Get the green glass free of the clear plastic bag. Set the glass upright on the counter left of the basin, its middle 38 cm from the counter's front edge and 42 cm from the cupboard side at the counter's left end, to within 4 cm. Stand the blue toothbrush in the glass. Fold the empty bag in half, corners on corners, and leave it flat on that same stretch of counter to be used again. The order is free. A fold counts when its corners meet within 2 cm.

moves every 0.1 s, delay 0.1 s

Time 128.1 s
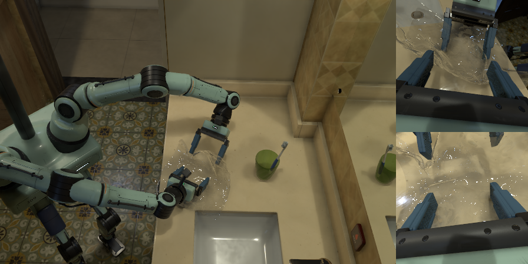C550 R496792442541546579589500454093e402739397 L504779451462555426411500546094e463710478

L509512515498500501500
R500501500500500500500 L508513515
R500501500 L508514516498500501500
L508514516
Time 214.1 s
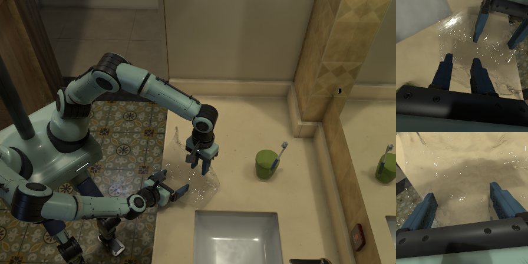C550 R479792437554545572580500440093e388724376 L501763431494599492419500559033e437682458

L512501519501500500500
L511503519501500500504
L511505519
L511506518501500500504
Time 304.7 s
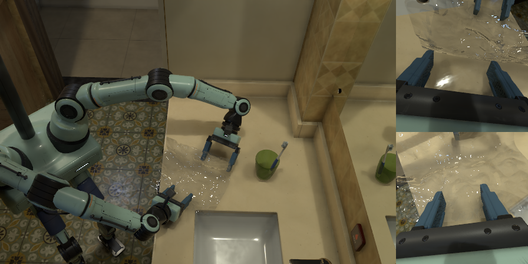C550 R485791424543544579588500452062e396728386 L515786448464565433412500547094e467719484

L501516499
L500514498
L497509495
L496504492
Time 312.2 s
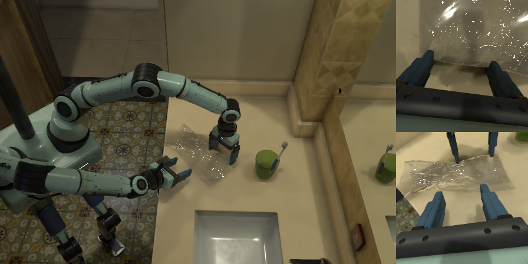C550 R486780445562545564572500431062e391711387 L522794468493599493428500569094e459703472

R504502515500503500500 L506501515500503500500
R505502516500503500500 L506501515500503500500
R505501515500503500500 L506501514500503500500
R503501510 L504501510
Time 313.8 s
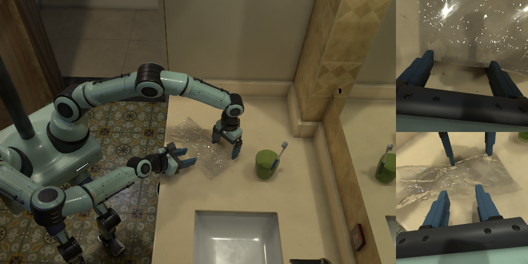C550 R493785459572546552559500419046e394739381 L525794474493600494431500572094e461706475

R512512512500508499500 L500501501
R505514508
R502514504
R501514502
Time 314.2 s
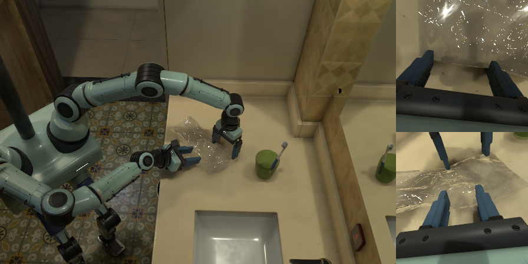C550 R497789463577545545551500414046e397752387 L525794474493600494431500573094e461705475

R501512501 L501495500
L502486501
L500479503499500501500
L497476508498500502500
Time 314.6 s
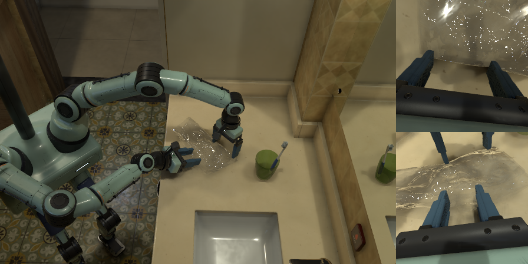C550 R497791463577545545551500414046e396754387 L525791474493600494431500572094e460704475

L491477516496500505500
L484476526493500507489
L477479533491500509500
L472483535490499510484
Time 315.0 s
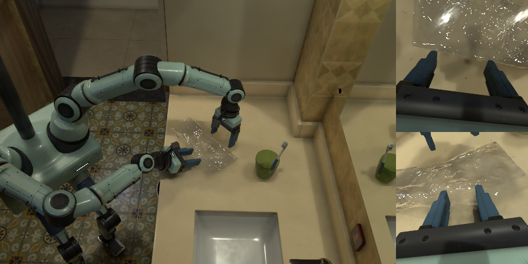C550 R497791463577545545551500414046e396754387 L521783480487598488431500572083e459701479

L468490534489500512500
L465496534489500513483
L462501535489500513500
L460502535489500513500
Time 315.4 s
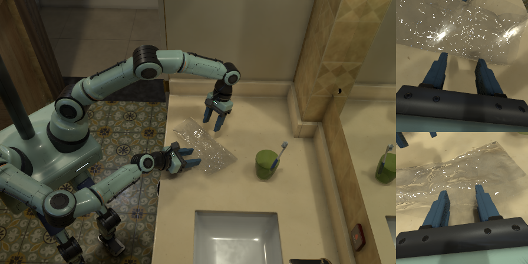C550 R497791463577545545551500414046e396754387 L508780494472592474431499572050e457699491

L468502527490500510500
L482501515
hold
hold
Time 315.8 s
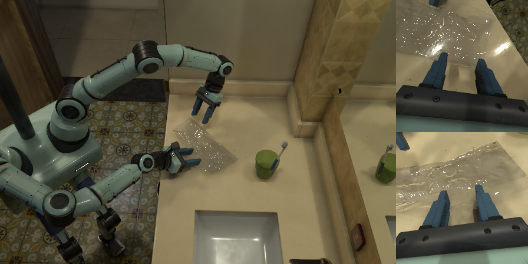C550 R497791463577545545551500414046e396754387 L500780501464587466431500572050e457699495

hold
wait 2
L497508497502500499500
L495515494503500497500
L494518494504500496500
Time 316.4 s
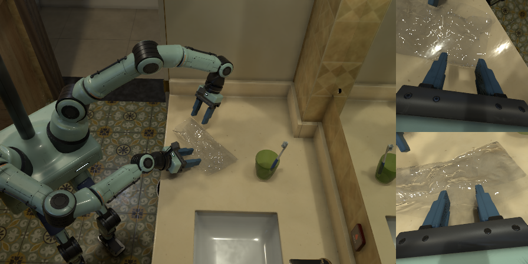C550 R497791463577545545551500414046e396754387 L499782501464587467431499572050e457699495

L496515495504500496500
L497513498504500496500
L497512498504500496500
L496512498504500496500e496494492
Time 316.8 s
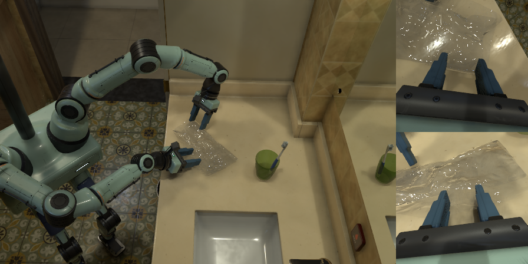C550 R497791463577545545551500414046e396754387 L498787499469591471431499572050e456696493

L497511497504500496500
L498508498
hold
hold
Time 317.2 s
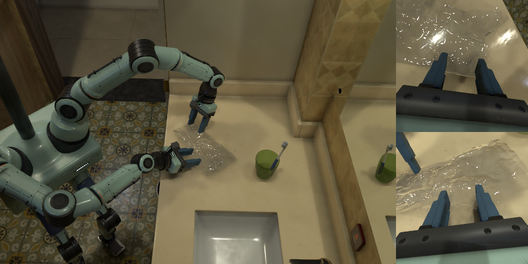C550 R497791463577545545551500414046e396754387 L496791498473593475431499572050e454694491

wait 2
L500504500505500494500
L500507500510500488500
L500510500515500484500
L500509500515500485500
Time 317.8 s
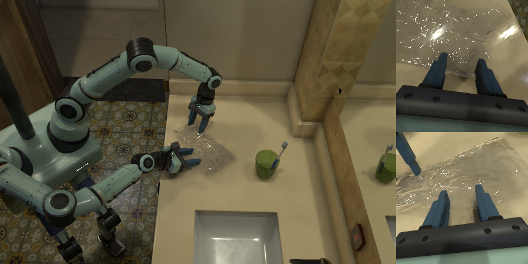C550 R497791463577545545551500414046e396754387 L496792498478595479431500572050e452691490

L500507500511500490500
L500505500505500495500
hold
hold
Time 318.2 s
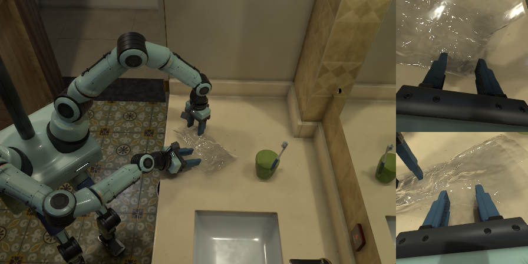C550 R497791463577545545551500414046e396754387 L496794498493600493431500572050e447685487

hold
L501491500
L503481500
L505473498499500501500
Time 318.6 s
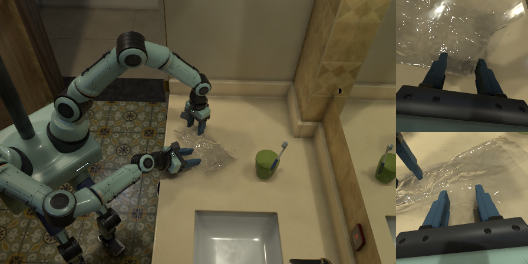C550 R497791463577545545551500414046e396754387 L497791498493599493431500572050e446684487

L507474495499500502500
L513479483498500503500
L520485470497500504500
L524490460496500504500
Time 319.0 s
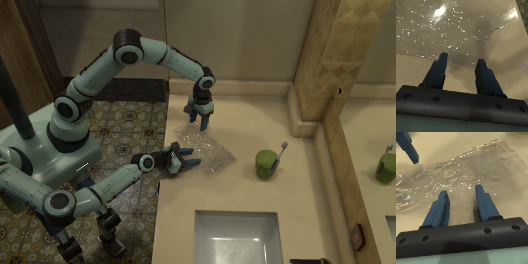C550 R497791463577545545551500414046e396754387 L501783493490599491431499572050e446684486

L526493457496500504497
L526494456496500504507
L525496455496500504493
L523499454496500504500
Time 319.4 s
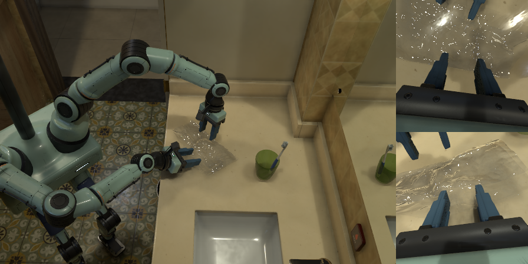C550 R497791463577545545551500414046e396754387 L509781480485598487431499572047e450689482

L522502454497500503494
L521503454497500503500
L519502456497500502500
L513502470498500502500
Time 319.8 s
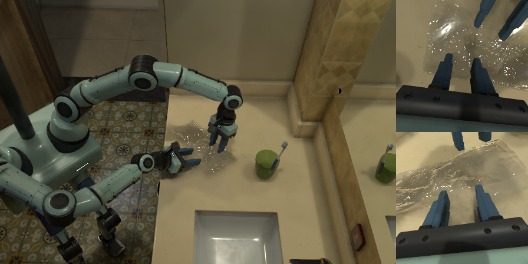C550 R497791463577545545551500414046e396754387 L517781463481597483431499572034e457698476

L506501485
hold
hold
hold
hold
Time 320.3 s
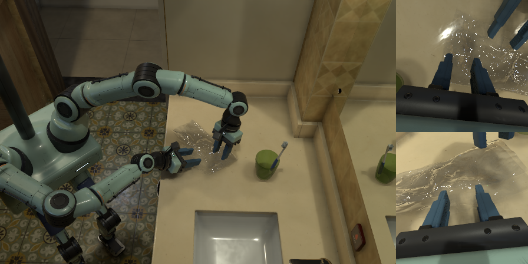C550 R497791463577545545551500414046e396754387 L519781458480596482431499572034e459703473

L501500501
hold
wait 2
L500510501
L500519501
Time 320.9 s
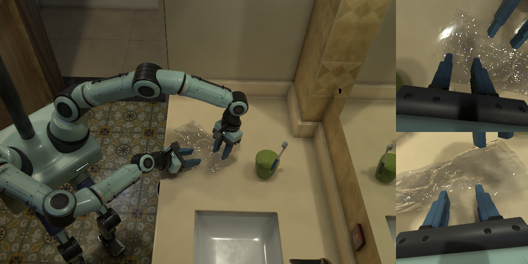C550 R497791463577545545551500414046e396754387 L519781458480596482431499572034e459704473

L501525502
L501523502
L501518503
L500514502
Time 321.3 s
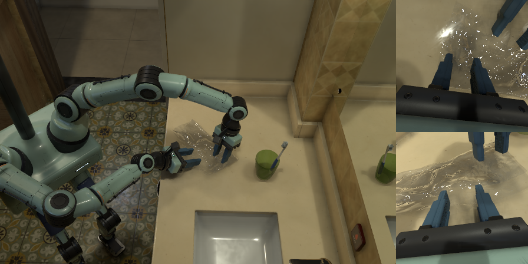C550 R497791463577545545551500414046e396754387 L519789459480596482431499572034e461707473

L500511501
L500510500
L498507499500501500500
L497504499500502500500
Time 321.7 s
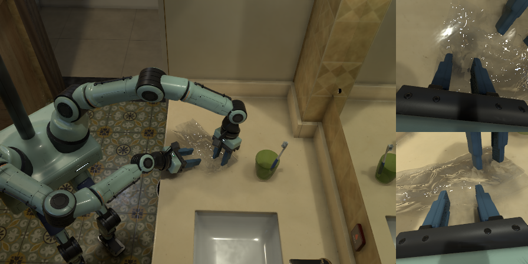C550 R497791463577545545551500414046e396754387 L519793459480596482431499572034e462708473

L495501498500503500500
L494501497499503500500
L494501497499503500500
L494500497500502500500
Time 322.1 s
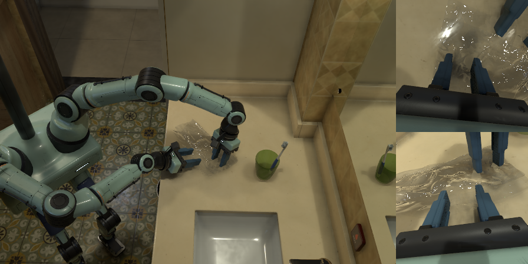C550 R497791463577545545551500414046e396754387 L518794458480596482433500575034e461707472

L495500497500503500500
L496500498
L498500499500502500500
L499500499
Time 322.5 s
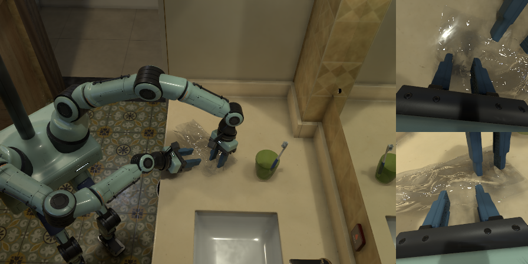C550 R497791463577545545551500414046e396754387 L516794457479596483436500576034e460706472

hold
hold
hold
L502495501500499500500
L504490502500498500500
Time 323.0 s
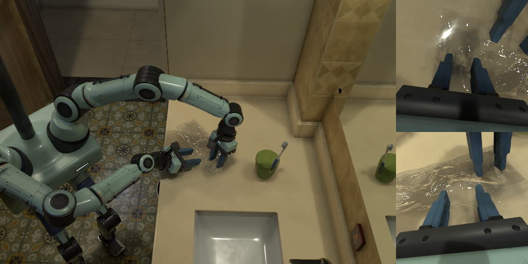C550 R497791463577545545551500414046e396754387 L516793457479596483436500577034e460705472

L509489505500496500500
L513494507500495500500
L512502507500495501500
L509508505
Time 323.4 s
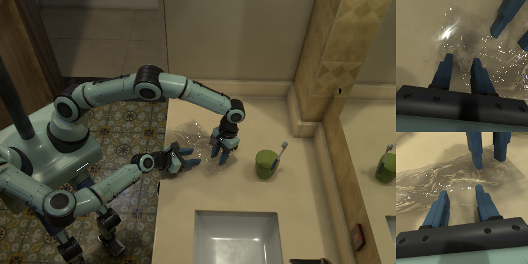C550 R497791463577545545551500414046e396754387 L519790459480596482433500574034e461707473

L504512502
L502513500
L499509499500501499500
L496505498500502499500
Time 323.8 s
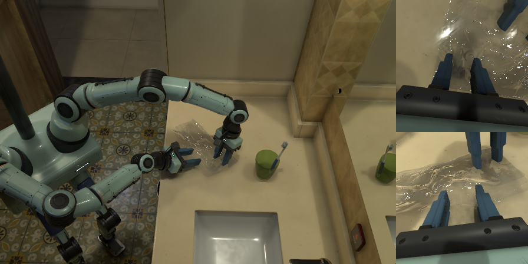C550 R497791463577545545551500414046e396754387 L520794460479596482431499573034e463710473

L493505497500503500500
L491504497500503501500
L490504496500504501500
L490504496500504501500
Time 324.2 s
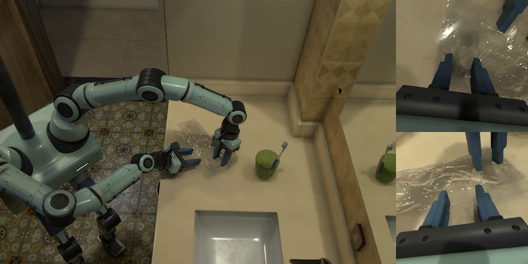C550 R497791463577545545551500414046e396754387 L519794459480596482433500575034e461708473

L491504496500504501500
L492504497500503501500
hold
L495504499
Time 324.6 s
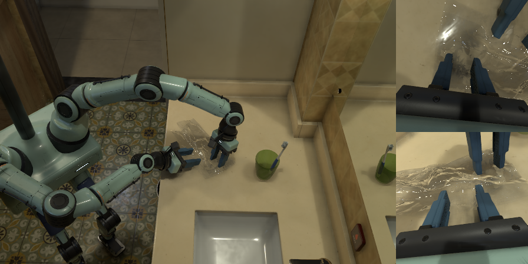C550 R497791463577545545551500414046e396754387 L517794458480597483437500577034e460706472

hold
hold
hold
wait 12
R499496498
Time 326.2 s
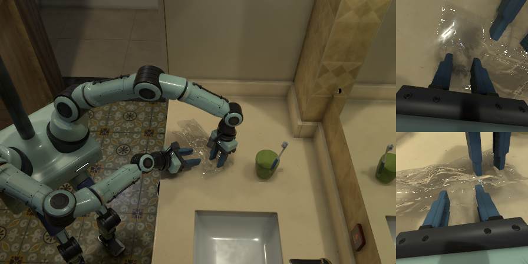C550 R497791463577545545551500414046e396754387 L516794458480597483437500578034e460705472

R496489494499500501497
R492484486499500502500
R489483478498500503497 L498504500500501501500
R487484472498500505500e489473478
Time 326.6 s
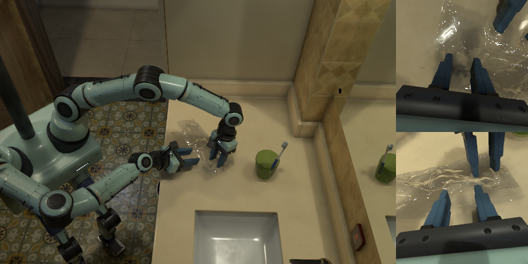C550 R494787459576547545551500414040e395749383 L516794458480596483437500578034e460705472

R487485470499501506500
R491489472505505509500 L499504500500500501500
R495493477512510512500
R501498483521516516500
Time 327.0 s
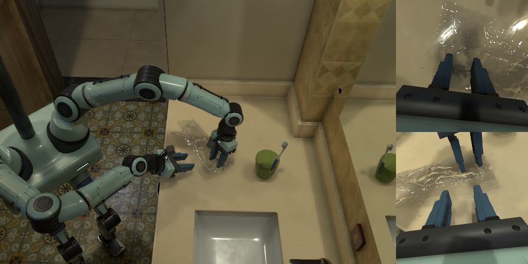C550 R491783449574552543545509411040e391742376 L516794458479596483437500578034e460706472

R505500488527520518497
R507503491531523520507
R508503492532524520500
R507502492532524520500
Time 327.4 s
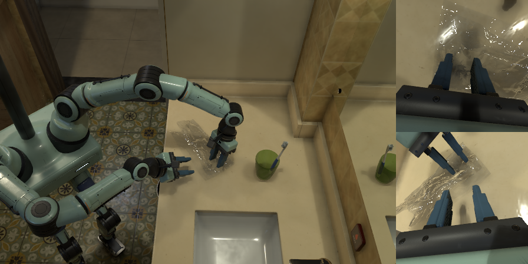C550 R492783446572554543520543412037e390745375 L516794458479596483437500578034e460706472

R507502492532524520500
R507502492532524520500e500520504
R507502493532524519497
R507503492531524519507
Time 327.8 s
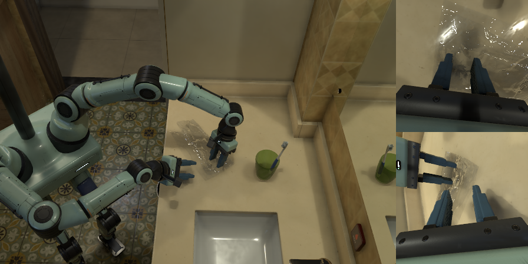C550 R495783443571555543481574436037e390751376 L516794458479596483437500578034e460706472

R506502492529523519500
R505502494521516513500
hold
hold
